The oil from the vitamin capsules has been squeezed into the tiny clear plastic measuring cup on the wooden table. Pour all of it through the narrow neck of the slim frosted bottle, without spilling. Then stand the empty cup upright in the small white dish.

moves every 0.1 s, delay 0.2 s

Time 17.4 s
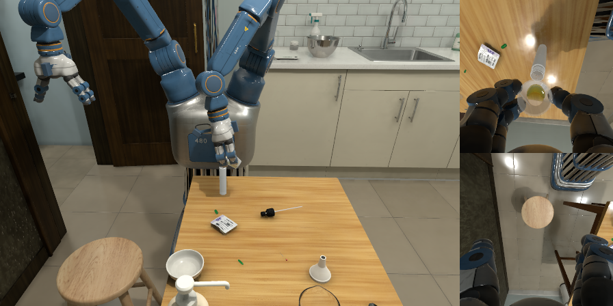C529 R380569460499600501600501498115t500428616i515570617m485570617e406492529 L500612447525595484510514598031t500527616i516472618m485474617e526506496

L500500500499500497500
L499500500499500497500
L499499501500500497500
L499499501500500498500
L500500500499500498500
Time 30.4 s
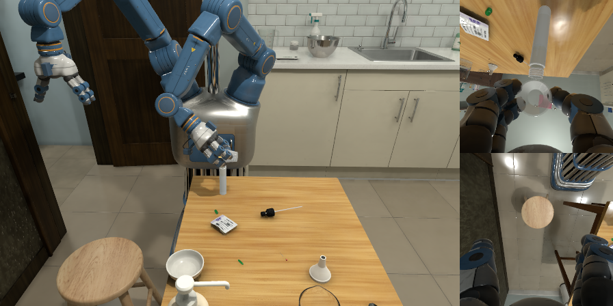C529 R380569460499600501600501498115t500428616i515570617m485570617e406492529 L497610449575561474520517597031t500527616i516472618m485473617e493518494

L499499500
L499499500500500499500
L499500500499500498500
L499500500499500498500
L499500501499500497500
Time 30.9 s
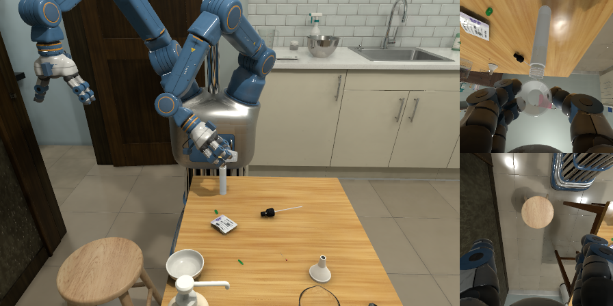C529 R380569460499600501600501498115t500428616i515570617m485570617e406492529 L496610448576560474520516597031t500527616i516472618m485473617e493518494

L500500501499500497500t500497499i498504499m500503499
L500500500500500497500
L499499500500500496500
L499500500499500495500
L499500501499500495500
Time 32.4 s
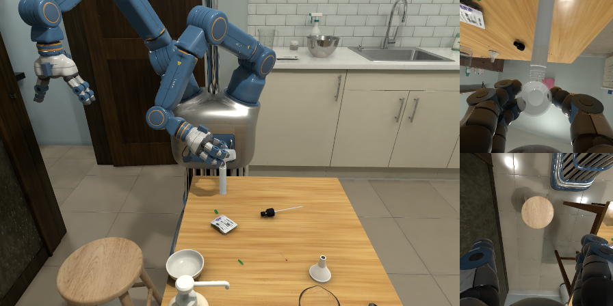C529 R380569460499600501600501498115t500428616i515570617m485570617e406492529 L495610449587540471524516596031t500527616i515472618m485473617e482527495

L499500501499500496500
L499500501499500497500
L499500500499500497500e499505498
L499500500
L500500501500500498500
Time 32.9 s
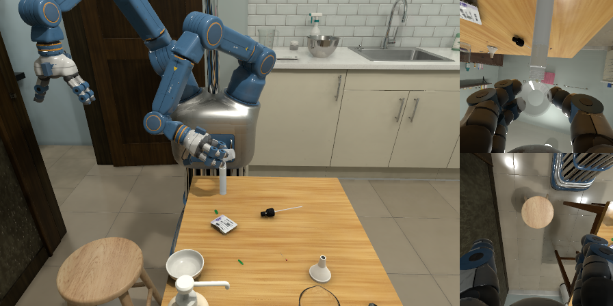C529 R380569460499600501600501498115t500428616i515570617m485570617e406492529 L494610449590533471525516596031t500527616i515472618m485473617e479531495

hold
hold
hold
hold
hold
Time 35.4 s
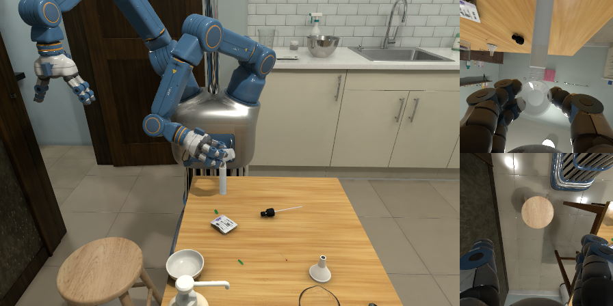C529 R380569460499600501600501498115t500428616i515570617m485570617e406492529 L494610449591530471526515595031t500527616i516472618m485473617e479532495

hold
hold
hold
L500499500
L500498500
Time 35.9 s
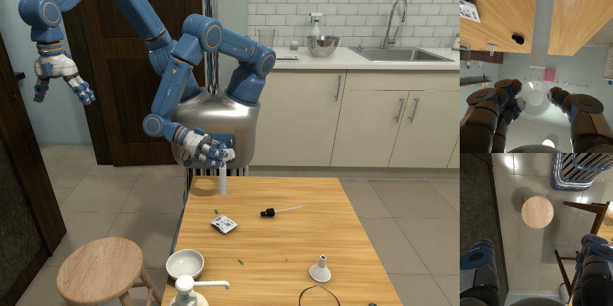C529 R380569460499600501600501498115t500428616i515570617m485570617e406492529 L494610449591530471526515595031t500527616i516472618m485473617e479532495

L500497500
L500496500500500501500
L500495500500500502500
L500495500501500503500
L501495501501500504500
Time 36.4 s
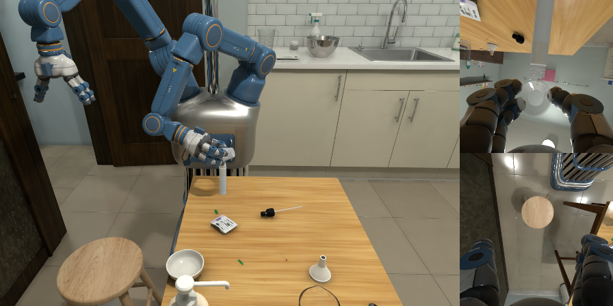C529 R380569460499600501600501498115t500428616i515570617m485570617e406492529 L494609449590531471525516595031t500527616i516472618m485473617e480530495

L501494501501500505500
L500493500501500506500
L500493500501500506500
L500493500502500507500
L500493500502500508500
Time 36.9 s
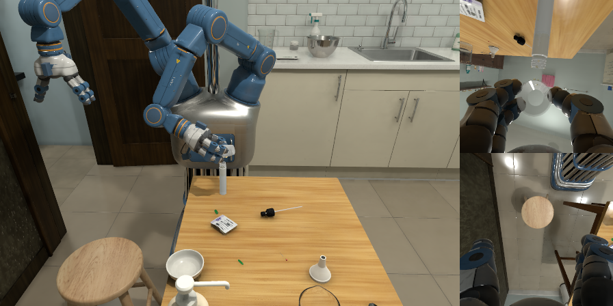C529 R380569460499600501600501498115t500428616i515570617m485570617e406492529 L494606449587539471524516596031t500527616i516472618m485473617e483525496

L500493501502500509500
L500493501502500510500
L501494500502500511500
L501494499502499511500
L501494498503499511500
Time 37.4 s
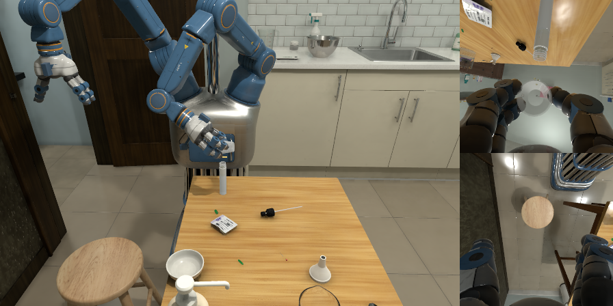C529 R380569460499600501600501498115t500428616i515570617m485570617e406492529 L494603449580553473522517596031t500527616i516472618m485473617e491517497

L500495497503500512500
L500497496503500513500
L501498494503500513500
L501499492502500513500
L500499491503500513500
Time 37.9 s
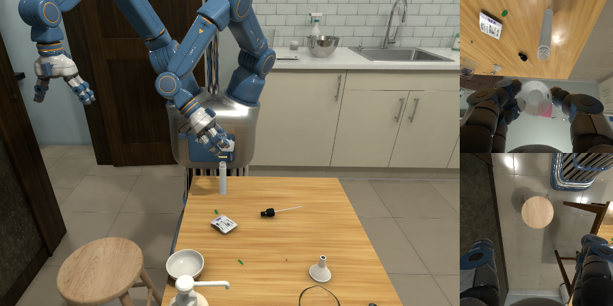C529 R380569460499600501600501498115t500428616i515570617m485570617e406492529 L495600447564573476517516597031t500527616i516472618m485473617e504509497

L500499490503500514500
L501499488503500514500
L502499486503500514500
L500500485503499515500
L500499484503498515500
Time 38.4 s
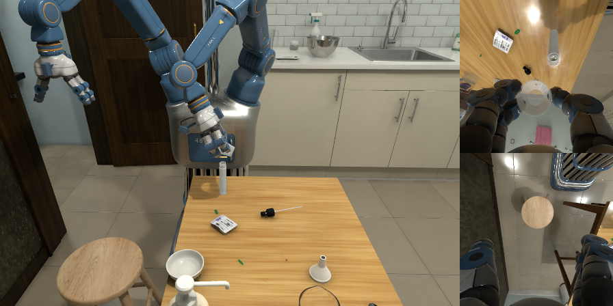C529 R380569460499600501600501498115t500428616i515570617m485570617e406492529 L495600442545587480513516598031t500527616i516472618m485473617e514507497

L500499484503497514500i498505498
L500499483502496514500
L499500483502495515500
L499500482502494515500
L499500481502493515500
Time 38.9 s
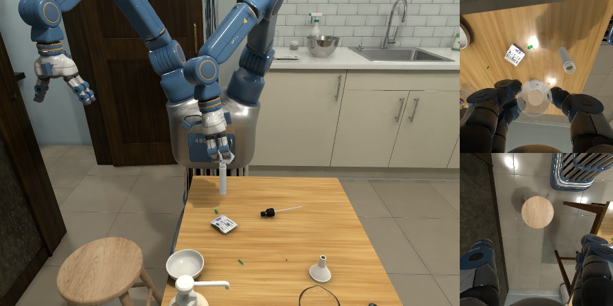C529 R380569460499600501600501498115t500428616i515570617m485570617e406492529 L495600433520597486505513599031t500527616i515472617m485474617e525509494

L499500481501492514500
L498499480500492514500
L497500480500492514500i499504499
L497502479500491514500
L497502478499490513500
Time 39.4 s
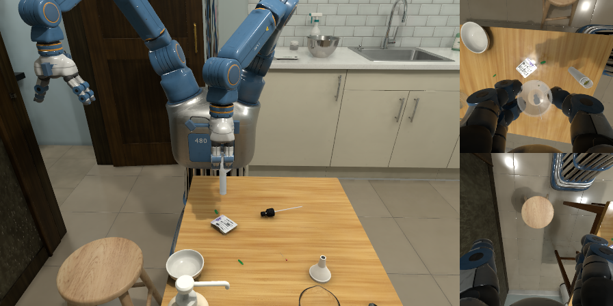C529 R380569460499600501600501498115t500428616i515570617m485570617e406492529 L495601422494599489488510599031t500527616i515473617m485474617e533515489

L496503478499489512500
L495504479498489512500e509517492
L493505479497489512500
L494507479497489511500
L493507479497488510500
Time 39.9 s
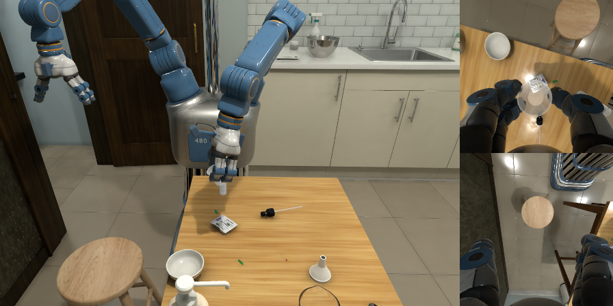C529 R380570460499600501600501498115t500428616i515570617m485570617e406492529 L492602410473595484467506594031t500527616i515472617m485474617e538524485

L492507480496488509500
L491508481496488509500
L491509481496488508500
L490510481496488507500
L490509481496488506500
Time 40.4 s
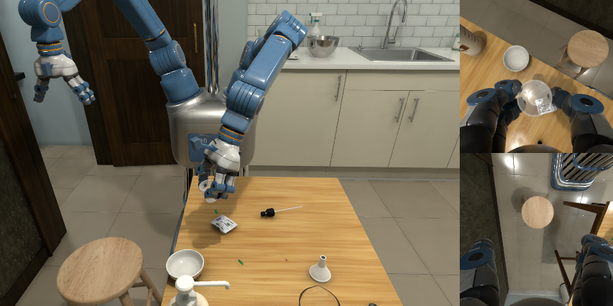C529 R380569460499600501600501498115t500428616i515570617m485570617e406492529 L488607398461587471446503584031t500527616i515472617m485474617e539532481

L490509482496488505500
L490511483497488504500
L490511483497488503500
L490512484497489502500
L491512485498489502500
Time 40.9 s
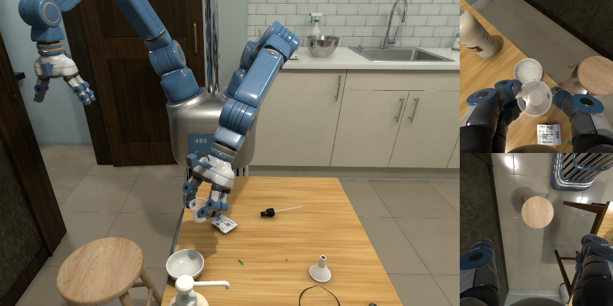C529 R380569460499600501600501498115t500428616i515570617m485570617e406492529 L483613388460581456427502569031t500527616i515472617m485474617e532538478

L492511486498489501500
L492510486499489500500
L491510487499490499500
L492510489499491499500
L494510490500491500500
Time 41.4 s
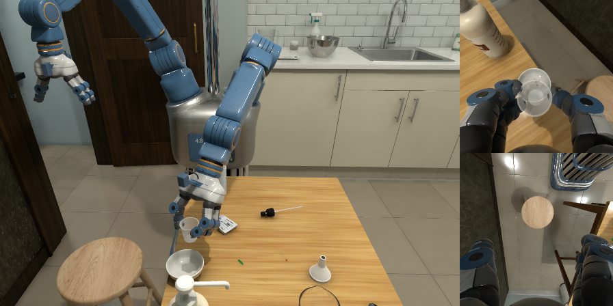C529 R380569460499600501600501498115t500428616i515570617m485570617e406492529 L478619380468578446414501552031t500527616i515472617m485474617e520546476

L495509491500491500500
L495509492499492499500i500504499
L495508495499493499500
L497507497500494500500
L498506497500495500500
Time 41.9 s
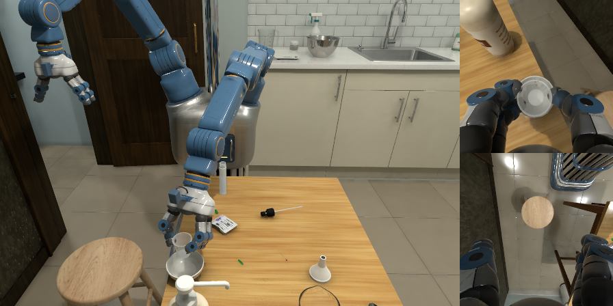C529 R380569460499600501600501498115t500428616i515570617m485570617e406492529 L475625374479578441407502537031t500527616i515472617m485474617e508557475

L500506498499496500500
L500506500499497500500
L500505501500498499500
L500504500500498499500
L500502499500499500500
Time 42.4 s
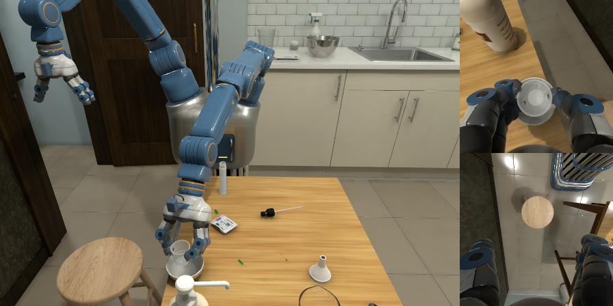C529 R380569460499600501600501498115t500428616i515570617m485570617e406492529 L474629373484578439404503528031t500527616i516472617m485474617e504563476

L500501500
hold
hold
hold
hold
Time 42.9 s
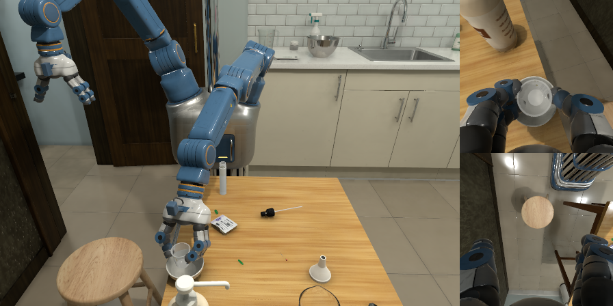C529 R380569460499600501600501498115t500428616i515570617m485570617e406492529 L474630373486578439404503527031t500527616i516472617m485474617e503565476

hold
L500500500
L500501500
L500502501
L500502501
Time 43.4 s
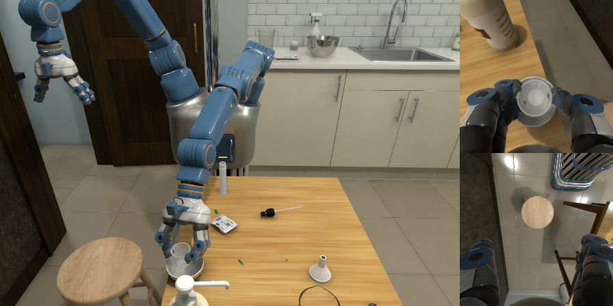C529 R380569460499600501600501498115t500428616i515570617m485570617e406492529 L474630373486578439404503527031t500527616i516472617m485474617e503565476

L500503501
L500504501
L500504500
L500503500
L500504501
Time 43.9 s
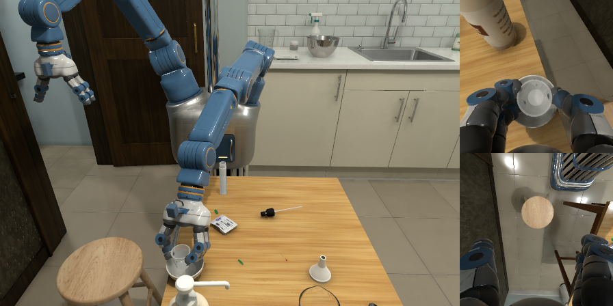C529 R380569460499600501600501498115t500428616i515570617m485570617e406492529 L474632373486578439404503527031t500527616i516472617m485474617e503567476

L500504500
L500504500
L500503500
L500502500
L500503501
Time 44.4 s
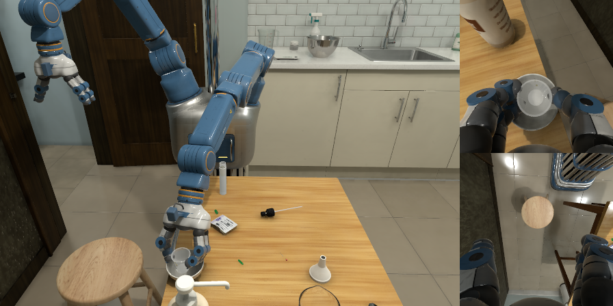C529 R380569460499600501600501498115t500428616i515570617m485570617e406492529 L474635373486578439404503527031t500527616i516472617m485474617e503570477

L500499500
L500499500
hold
hold
hold
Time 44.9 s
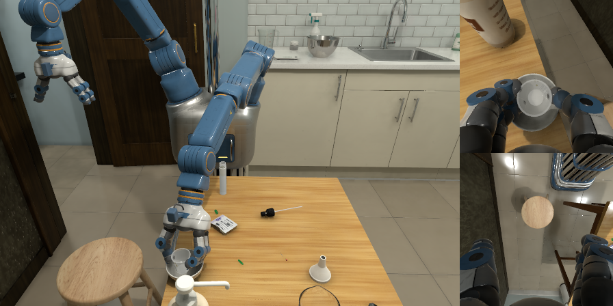C529 R380569460499600501600501498115t500428616i515570617m485570617e406492529 L474635373485578439404503527031t500527616i516472617m485474617e503571477

hold
L500499501t500498500i499503500m500502500
Lt500499500i500501500m500501500
L500498501t500501500i500499500m500499500
Lt500501500i500499500m500498500
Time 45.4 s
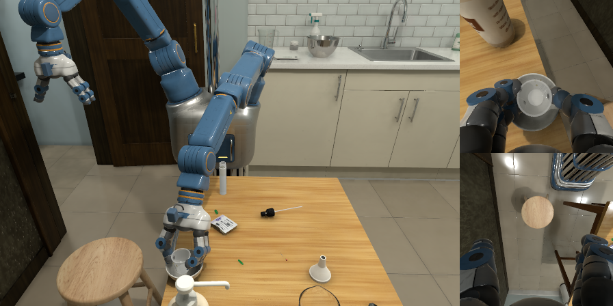C529 R380569460499600501600501498115t500428616i515570617m485570617e406492529 L474635373486578439404503527031t500527616i516472618m485474617e503570477

hold
Lt500499500i500501500m500501500
Lt500502499i500498499m500498499
hold
Lt500503499i500497499m500499500
